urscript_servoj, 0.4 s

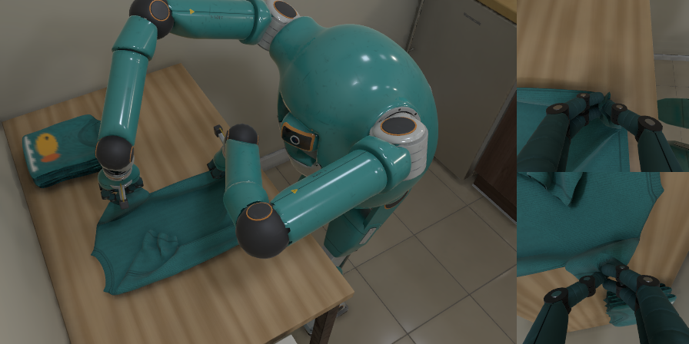R joints 133 34 -123 79 114 -73 68, 559 -130 891, 3 -35 -94, 99 -15 9, 0, tips 0 -6 143, 12 6 145, -12 6 144. L joints 108 35 -90 127 -114 52 -57, 293 -109 850, 0 -47 -88, -100 0 0, 0, tips 0 7 143, 12 -7 145, -12 -8 145. Torso joints 425. Base. Camera 611 640 1793, -32 -56 -76, -87 49 0
servoj([2.3168, 0.5925, -2.1522, 1.3745, 1.9884, -1.2811, 1.1790]) # right
rq_move(255) # right
set_thumb([0.000, -0.006, 0.143]) # right
set_index([0.012, 0.006, 0.145]) # right
set_middle([-0.012, 0.006, 0.144]) # right
servoj([1.8920, 0.6062, -1.5743, 2.2145, -1.9942, 0.9009, -0.9868]) # left
rq_move(255) # left
set_thumb([0.000, 0.007, 0.143]) # left
set_index([0.012, -0.007, 0.145]) # left
set_middle([-0.012, -0.008, 0.145]) # left
set_torso([0.425])
set_base([0.000, 0.000, 0.0000])

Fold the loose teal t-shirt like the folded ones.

servoj([2.3119, 0.3855, -2.1456, 1.2374, 1.9656, -1.4008, 1.1136]) # right
set_thumb([0.000, 0.003, 0.138]) # right
set_index([0.012, 0.000, 0.142]) # right
set_middle([-0.012, 0.001, 0.142]) # right
servoj([1.7285, 0.7866, -1.5779, 2.3383, -2.2309, 0.7398, -0.9801]) # left
set_thumb([0.000, -0.003, 0.139]) # left
set_index([0.012, 0.001, 0.142]) # left
set_middle([-0.012, 0.000, 0.142]) # left
set_torso([0.427])
